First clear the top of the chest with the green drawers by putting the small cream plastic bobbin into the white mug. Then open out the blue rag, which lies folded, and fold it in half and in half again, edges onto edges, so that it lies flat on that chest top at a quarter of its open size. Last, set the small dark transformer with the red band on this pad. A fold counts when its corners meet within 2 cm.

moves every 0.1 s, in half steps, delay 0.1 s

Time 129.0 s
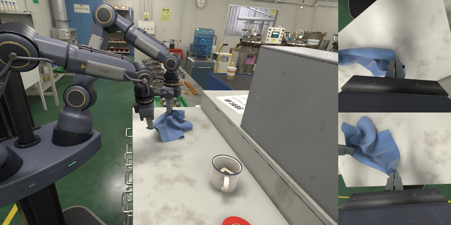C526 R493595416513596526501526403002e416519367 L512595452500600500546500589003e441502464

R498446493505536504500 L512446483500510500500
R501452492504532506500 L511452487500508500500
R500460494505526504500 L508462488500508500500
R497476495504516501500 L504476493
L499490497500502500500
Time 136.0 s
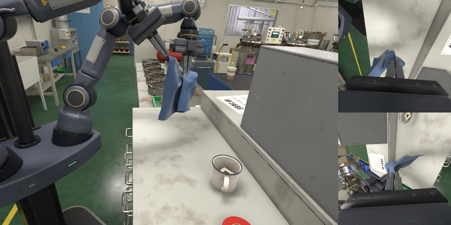C526 R505526411560577522428564473002e399507373 L524548435500598479597504522003e449506464

L496498501500500500540
L497498501500500500540
L497498501500500500540
L498498499500500500537
hold
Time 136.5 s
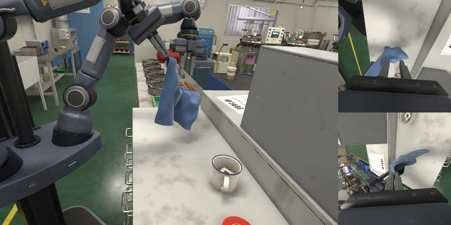C526 R504526411560577522428564473002e399507373 L525548435500598479597505522042e449506464

hold
hold
hold
L496498501
L494502506496502499500
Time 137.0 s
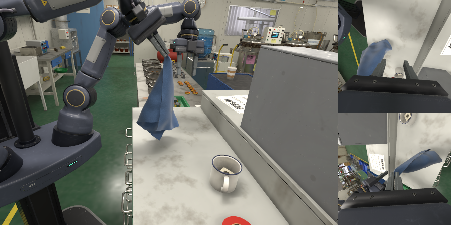C526 R504526411560577522428564473002e399507373 L525548435500598479597505522050e449506464

L492512518490506497500
L486526535478510497500
L477540545470514496500
L469550544463516496500
L464558532459516495500
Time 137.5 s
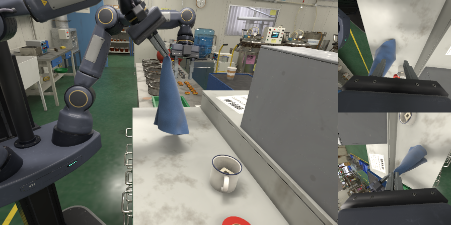C526 R504526411560577522428564473002e399507373 L521556444500591459599506511050e442504467

L461562517459516495500
L456566507459516495500
L454566500460516493500
L456562498462516494500
L465548499470514494500
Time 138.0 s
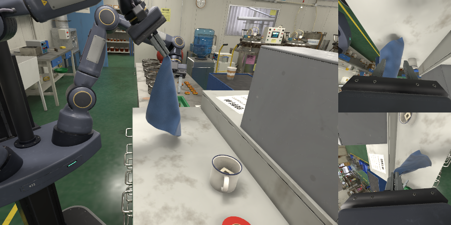C526 R504526411560577522428564473002e399507373 L510574446496571430600502496050e441504469

L475532500480510498500
hold
L494500500
hold
hold
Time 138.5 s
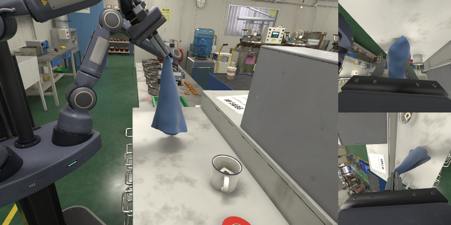C526 R504526411560577522428564473002e399507373 L507578446493564424600500491050e443506471

hold
hold
hold
hold
hold
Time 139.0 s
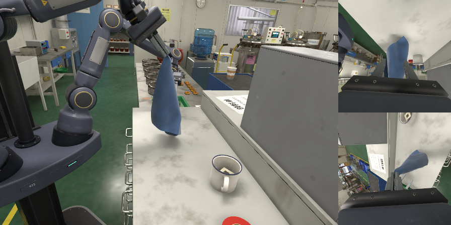C526 R504526411560577522428564473002e399507373 L507578446493564424600500491050e443506471

hold
hold
hold
hold
hold
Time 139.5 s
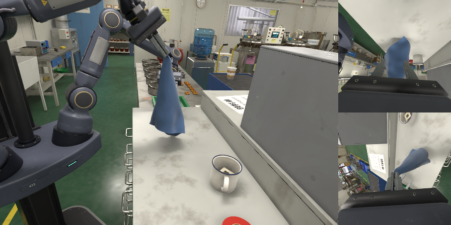C526 R504526411560577522428564473002e399507373 L507578446493565424600500491050e443506471

hold
hold
hold
hold
hold
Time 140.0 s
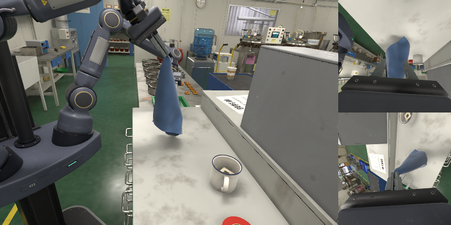C526 R504526411560577522428564473002e399507373 L507578446493565424600500491050e443506471

hold
hold
hold
hold
hold
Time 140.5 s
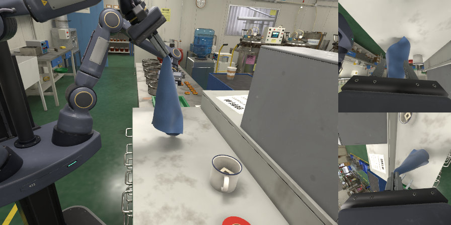C526 R504526411560577522428564473002e399507373 L507578446493565424600500491050e443506471

hold
hold
hold
hold
hold
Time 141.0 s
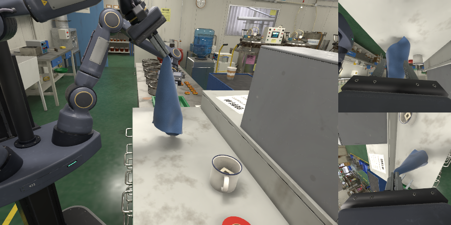C526 R504526411560577522428564473002e399507373 L507578446493565424600500491050e443506471

hold
hold
hold
hold
hold
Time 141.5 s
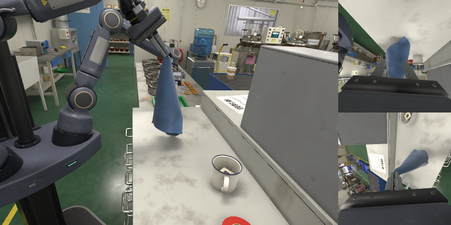C526 R504526411560577522428564473002e399507373 L507578446493565424600500491050e443506471

hold
hold
hold
hold
hold
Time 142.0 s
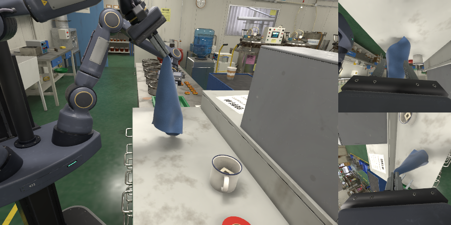C526 R504526411560577522428564473002e399507373 L507578446493565424600500491050e443506471

hold
hold
hold
hold
hold
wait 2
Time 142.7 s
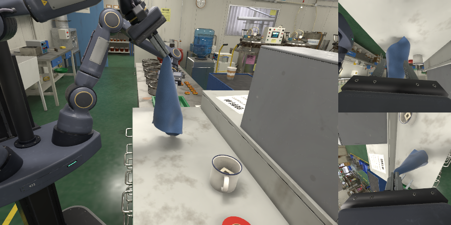C526 R504526411560577522428564473002e399507373 L507578446493565424600500491050e443506471

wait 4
L478504491500486500480
L458508482500470500500
L442510477502458501500
L439510476502454501500
L439510474502454501500
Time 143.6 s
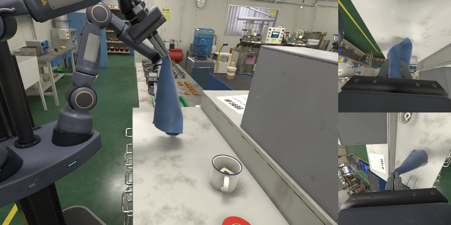C526 R504526411560577522428564473002e399507373 L497580441514565425598501518030e428499462

L442510471502454501500
L448510466504456501500e413484425
L452510459504456501500e410492420
L459508451504458501500e410502422
L465506446503460503500e407512423
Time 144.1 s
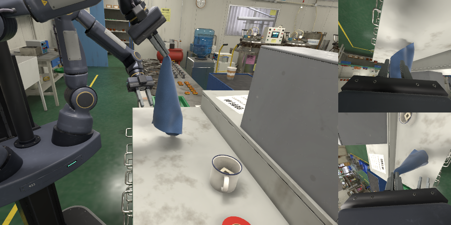C526 R504526411560577522428564473002e399507373 L485583431542567438583500556030e405495442

L471506446505462504500e409522424
L475506448503462503500e410530426
L485506451501474498500e435524454
L495504456496486494500
L507502458492496491500
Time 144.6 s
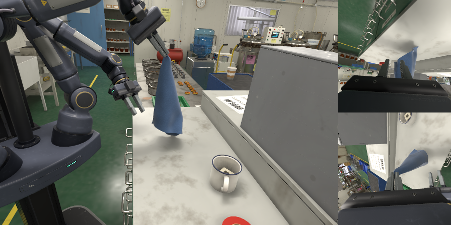C526 R504526411560577522428564473002e399507373 L481585418556568453564500576030e386501428

L513502460492500491500
L514502463492500491500
L511502466492500491500
L506502477
hold
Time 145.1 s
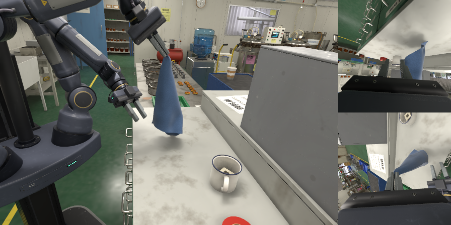C526 R504526411560577522428564473002e399507373 L484586409561561449564500577030e390499437

hold
hold
L505502497e516496501
L513508494
L516512495
L515510499
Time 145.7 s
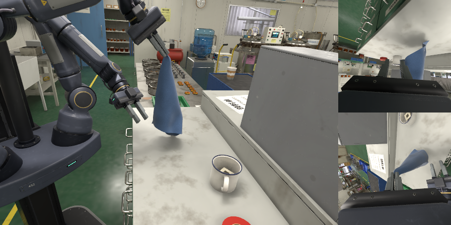C526 R504526411560577522428564473002e399507373 L487588409561560449564500577030e396497439

L513504506
L513500513
L513500517
L513500517
L514498515
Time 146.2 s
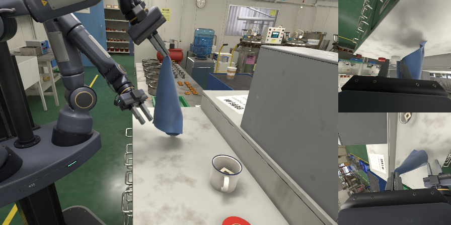C526 R504526411560577522428564473002e399507373 L491589411561560449564500577030e402496442

L512498514
L508498509
hold
hold
hold
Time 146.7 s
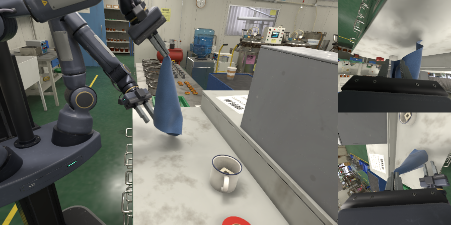C526 R504526411560577522428564473002e399507373 L494589414561560449564500577030e405495443

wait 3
L504498493
L511498485499500497500
L515498480
L517498480
L516498482
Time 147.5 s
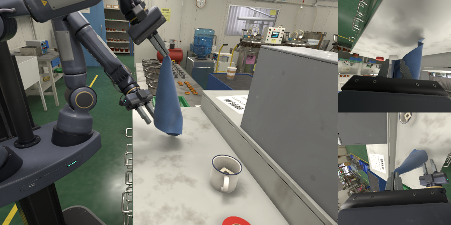C526 R504526411560577522428564473002e399507373 L497589411562560448564500577030e409495447

L514498483
L506498489
hold
hold
hold
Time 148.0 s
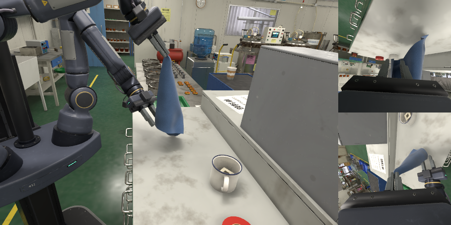C526 R504526411560577522428564473002e399507373 L499589408562560449564500577030e412495449

L498498499
hold
hold
hold
hold
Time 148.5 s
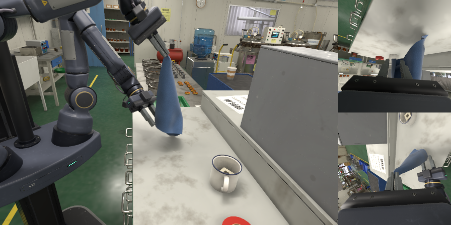C526 R504526411560577522428564473002e399507373 L499589408562560448564500577030e412495450

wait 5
L496498499500500500470
hold
hold
hold
hold
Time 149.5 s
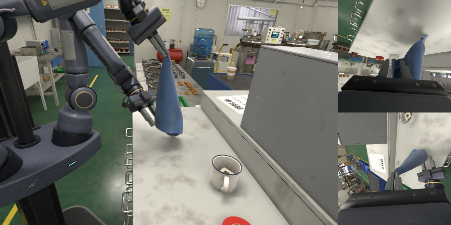C526 R504526411560577522428564473002e399507373 L499589408562560448564500577020e412495450

hold
hold
hold
hold
hold
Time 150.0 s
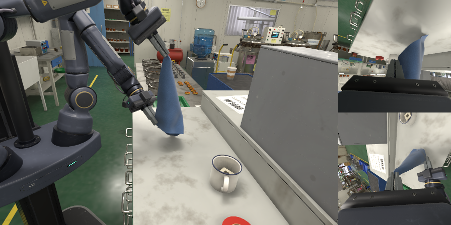C526 R504526411560577522428564473002e399507373 L499589408562560448564500577002e412495450

hold
hold
hold
hold
hold
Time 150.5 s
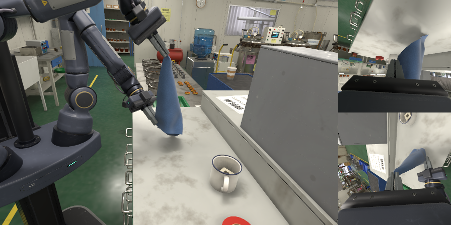C526 R504526411560577522428564473002e399507373 L499589408562560448564500577002e412495450

hold
hold
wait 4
R506506477510516501500 L489490507503508503500
R516516452520532502500 L482482515506518506500
R519520435527542502500 L478478522510524509500
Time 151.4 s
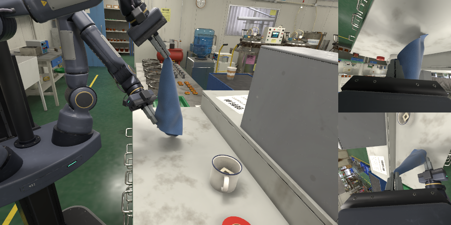C526 R506528406562576521425565486002e399507372 L498587410557562446569500573002e409495448

R520520433527544502500 L481476527513526511500
R516520440526544504500 L492472531516530509500e501498471
R511520449525542506500 L506466532520536509500
R505516458527540507500 L522460535525542508500
R503514465527538509500 L534456537528544505500
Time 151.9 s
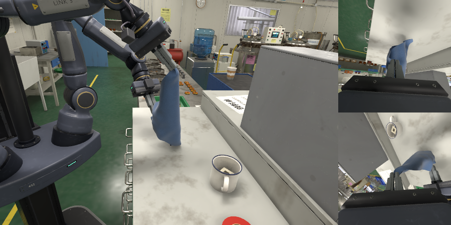C526 R511533393565575514425560526002e397506369 L497580417537573443585497553002e409495443

R500512468524536510500 L540454538528544505500
R497514470524536510500 L544450540530546506500
R497512470525536508500 L548448541530546506500
R497512472525534508500 L546450538528544503500
R495510477520528509500 L537458533523536501500
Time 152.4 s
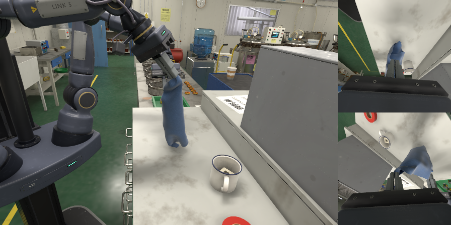C526 R512538384562578511437542565002e398506368 L510567428509589456599494509002e428498460

R495506482515522507500 L526470523516526501500
R496502488508512502500 L513484513510514501500
hold
R496498501
L496496499
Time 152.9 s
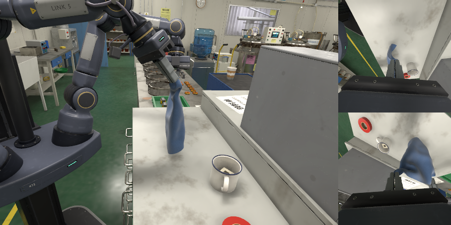C526 R511539381561579510442535574002e398506368 L514563432503593463600495496002e435502467

hold
hold
hold
hold
hold
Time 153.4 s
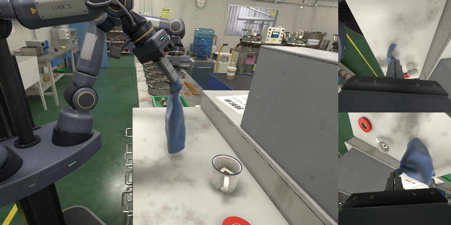C526 R512539382561579510442535574002e399506368 L515563432503593463600495496002e435502467

R496498499
hold
hold
hold
R489498496508512502500 L513484492506512494500
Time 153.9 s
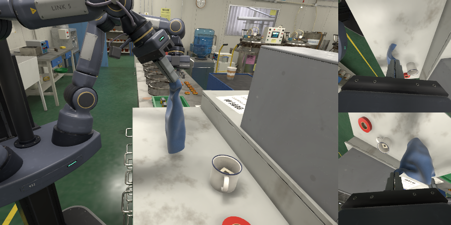C526 R512539382561579510442535574002e399506368 L515563432503593463600495496002e435502467

R482500492517522506500 L531470483515526486500
R478500491521528507500 L544462476520532483500e563534531
R476502490523532507500 L549456474523536480500e573538522
R475502492525534508500 L549454474523536480500
R475502492525534508500 L549454472524538478500
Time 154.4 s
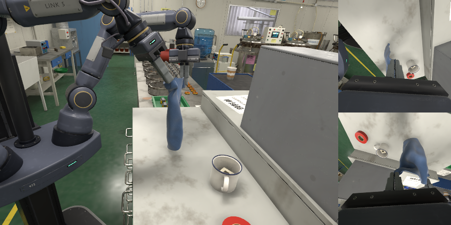C526 R507539380558581509462517591002e395504369 L526553426509597478593484467002e451510472

R475500492525532508500 L548458469524536478500
R477500493525532508500 L549462466523538480500
R480502496521528507500e494500513 L547468461521538482500
R480504498518526508500e494504536 L545472452519542481500
R481504500516522508500e498510558 L543478447516542482500
